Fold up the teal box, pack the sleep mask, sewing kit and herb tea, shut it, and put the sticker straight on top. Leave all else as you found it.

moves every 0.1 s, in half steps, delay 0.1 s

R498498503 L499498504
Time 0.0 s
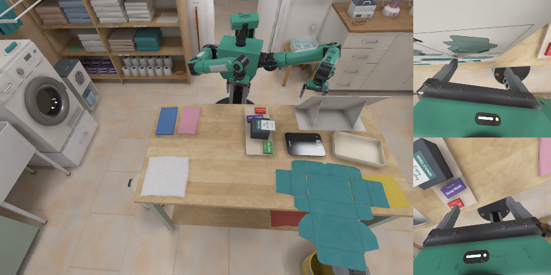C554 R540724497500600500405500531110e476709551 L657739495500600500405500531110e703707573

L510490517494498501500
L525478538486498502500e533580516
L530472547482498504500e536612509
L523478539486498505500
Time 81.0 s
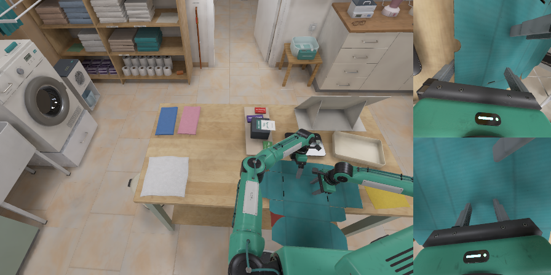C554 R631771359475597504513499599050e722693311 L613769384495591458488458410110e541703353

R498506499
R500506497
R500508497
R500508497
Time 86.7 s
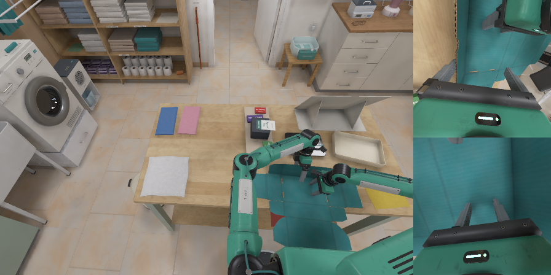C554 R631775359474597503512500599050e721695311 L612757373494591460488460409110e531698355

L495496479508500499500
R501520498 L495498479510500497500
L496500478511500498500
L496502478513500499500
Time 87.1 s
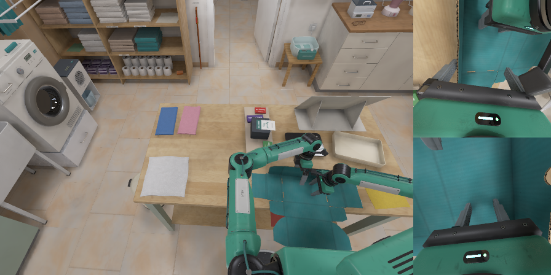C554 R631775359474596503512500599050e721695311 L611757370496594467487467407110e526697356

L498504479514500498500
L495504479511500498500
L495504479508500499500
L497504480508500499500e489494502
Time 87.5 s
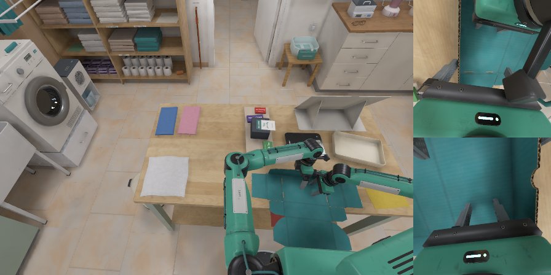C554 R631775359474597503512500599050e721695311 L611758366496597476487476404110e522697356

L496506482508500499500
L496504485506502499500
L497504488504500498500
L498502489
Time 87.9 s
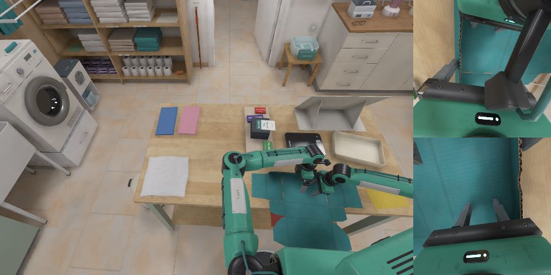C554 R631775359474597503512500599050e721695311 L610759363497598482487482403110e520696356

L497502490500500500500
hold
hold
hold
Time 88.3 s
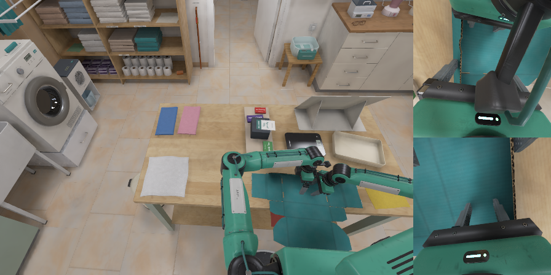C554 R631775359474597503512500599050e721695311 L610759361498599483487483402110e520696356

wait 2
L499500502
L501498506
L500498510
L502498511
L502498514
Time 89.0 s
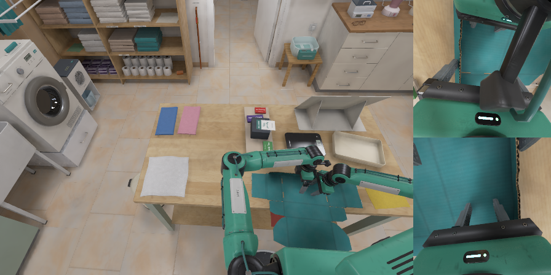C554 R631775359474597503512500599050e721695311 L610759363498599483487483402110e520696356

L501500516
L501500516
L501502516
L501502513
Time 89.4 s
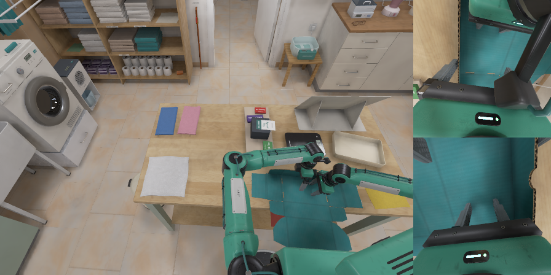C554 R631775359474597503512500599050e721695311 L611759367498598483487483402110e522695356

L500502510
L499500504
hold
hold
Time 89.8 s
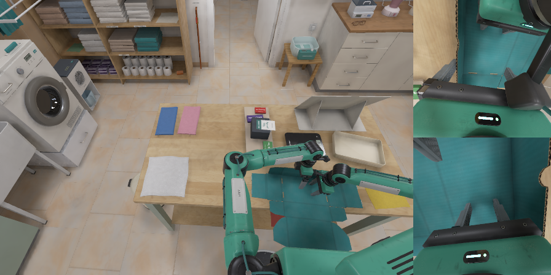C554 R631775359474597503512500599050e721695311 L611759368498598483487483402110e522696356

L500498510492500501500
L501496518483500503500
L502494521478500504500
L500494520475500504500
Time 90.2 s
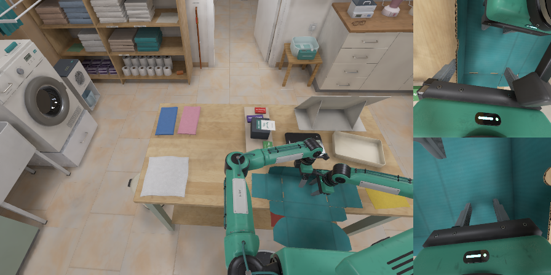C554 R631775359474597503512500599050e721695311 L611759371496597475487475404110e526697356

L499496522473500503500
L501500523477500501500
L501504518487500501500
L501508516
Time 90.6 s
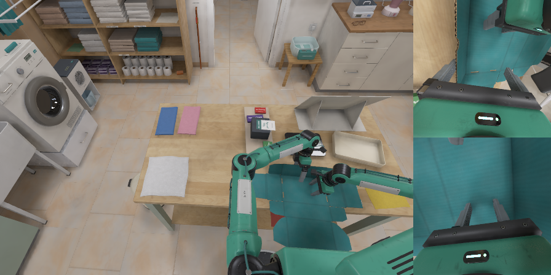C554 R631775359474597503512500599050e721695311 L612758375495591459487459410110e532699355

L501510513
L499508512
L498504506
L499502502
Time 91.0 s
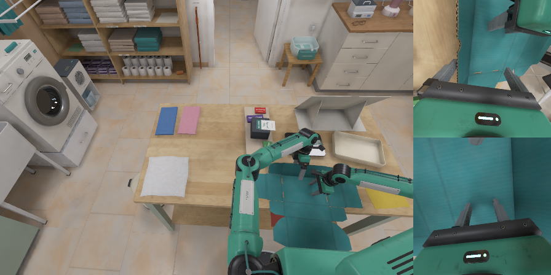C554 R631775359474597503512500599050e721695311 L612760378494590458488457410110e536700354

hold
hold
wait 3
L500500500
hold
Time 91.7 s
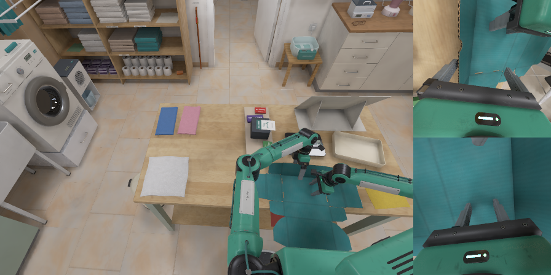C554 R631775359474597503512500599050e721695311 L612760378494591458488458410110e536700354

L500500500
hold
hold
R501506496500502500500
R501494491
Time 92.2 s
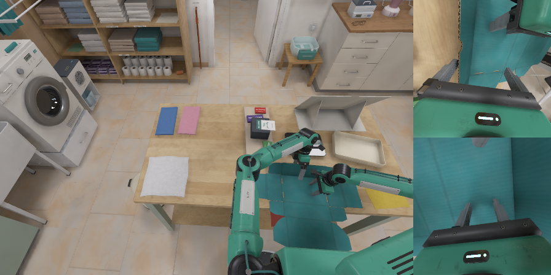C554 R631775359474597503513500599050e721695311 L612760378494591458488458410110e536700354

R499490482
R494486471500502500500
R491490464
R493496465e504496495
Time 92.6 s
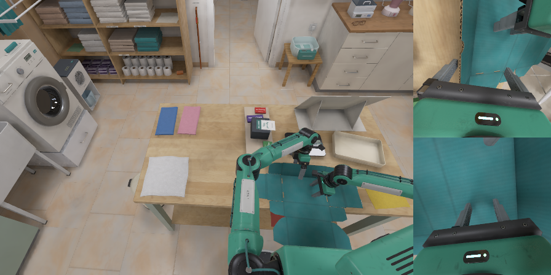C554 R630774355474596503514500599050e723694309 L613760379494591458488457410110e536700354

R494500464
R493500465
R493504465
R494506468
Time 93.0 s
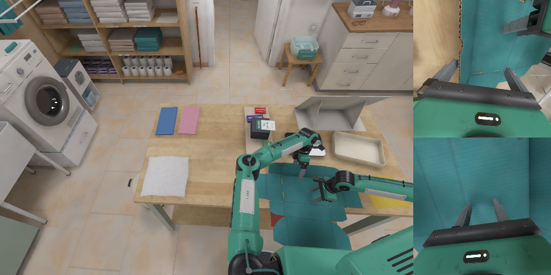C554 R629774348474596503514500599050e724694307 L613760379494591458488457410110e536699354

R495506479
R499506492
R498506499
R498504499
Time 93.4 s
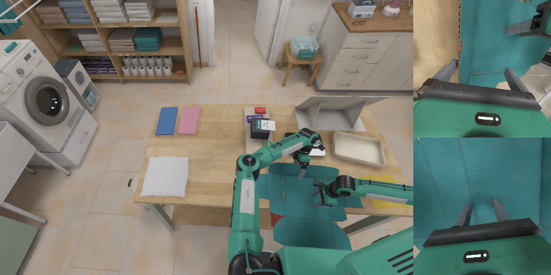C554 R629775344474596503514500599050e725695307 L613760379494591458488458410110e536699354

R498506499
R498508499
R498510499
R498512499
R498514499
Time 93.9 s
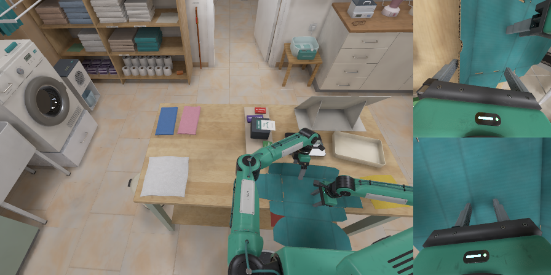C554 R629775344474596504514500599050e725695307 L613760378494591458488458410110e536699354

R498516499
R498518499
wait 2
L498492493
L495486486
L494484478502500501500e484488505
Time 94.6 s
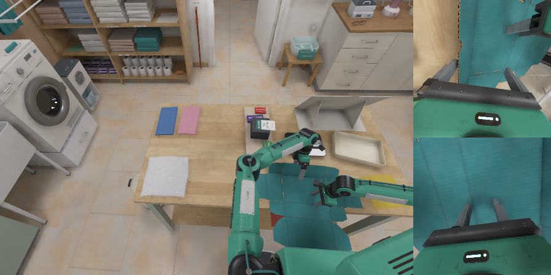C554 R629775344474596504514500599050e724695307 L612759377494591458488458410110e535699354

Re495506506 L494486474504500501500
L494490471511500498500
L494494471515500496500
L492498470517500497500
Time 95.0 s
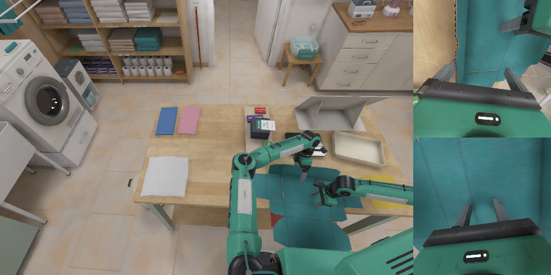C554 R629775344474596504514500599050e724695307 L612757373494592462488462408110e530697356

L495500469517500497500
L495504469516500499500
L494506471514500498500
L494508471514500498500
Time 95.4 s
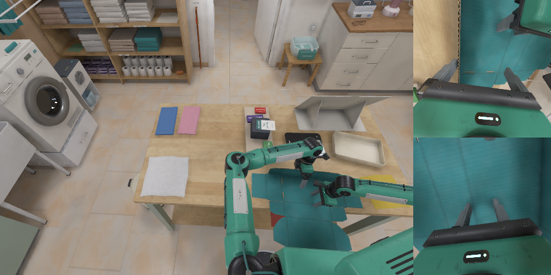C554 R629775344474596504514500599050e724695307 L611758366496597476487475404110e522696356

L494510471511500498500
L494510474506500499500
L495508476e496500499
L495510476
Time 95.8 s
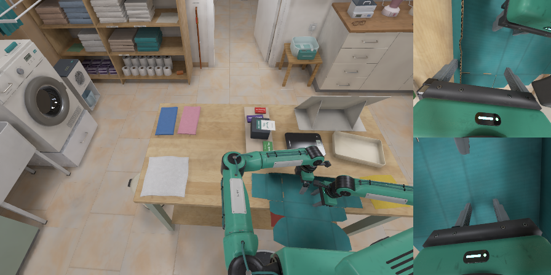C554 R629775344474596504514500599050e724695307 L610760361498599483487483402110e520696356

L495510479
L495514479
L496514482
L496514485
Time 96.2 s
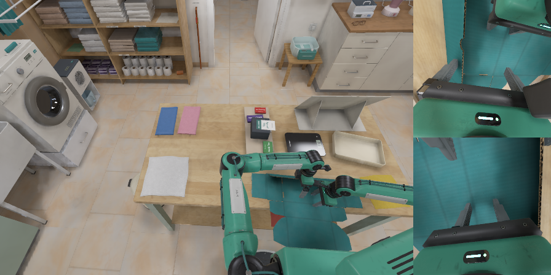C554 R629775344474596504514500599050e724695307 L609762357498599483487483402110e519697356

L495514486
L495514486
L496516485
L496516485
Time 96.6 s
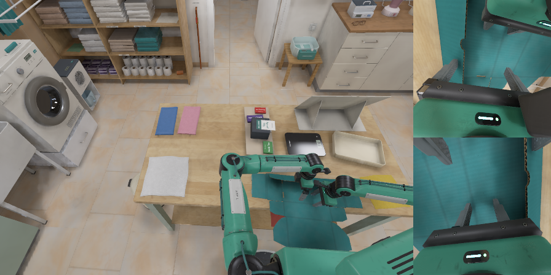C554 R629775344474596504514500599050e724695307 L609764355498599484487484402110e518698356

L497516488
L497514488
hold
hold
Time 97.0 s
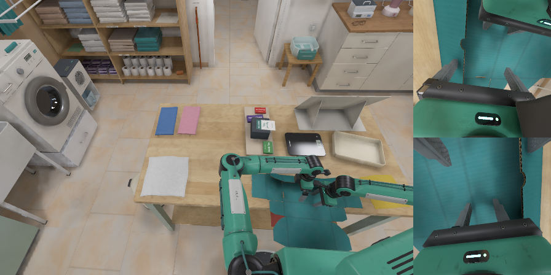C554 R629775344474596504514500599050e724695307 L609765354498599485487485402110e518699356

hold
hold
hold
L498506493
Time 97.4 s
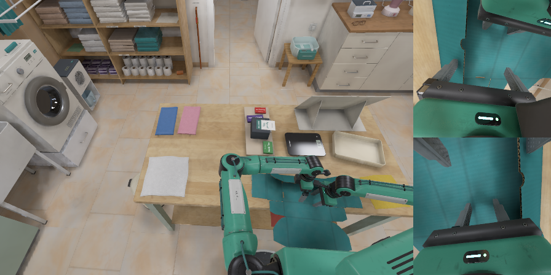C554 R629775344474596504514500599050e724695307 L609765354498599485487485402110e518699356

L497500498
L499494502
L500488507
L501484513
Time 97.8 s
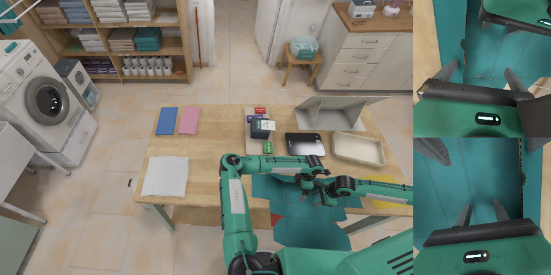C554 R629775344474596504514500599050e724695307 L609764355498599484487484402110e518698356

L500482517
L501482523
L501484526
L502488528
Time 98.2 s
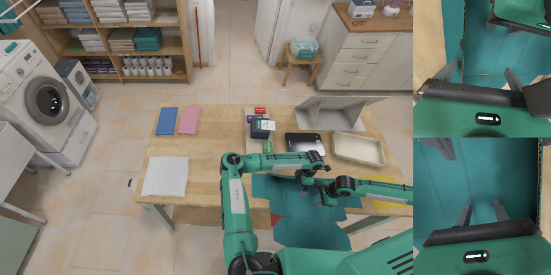C554 R629775344474596504514500599050e724695307 L609761358497598483487482402110e519697356

L503490527
L503492527497500500500
L502494528492500501500
L502496528489500502500e520498500
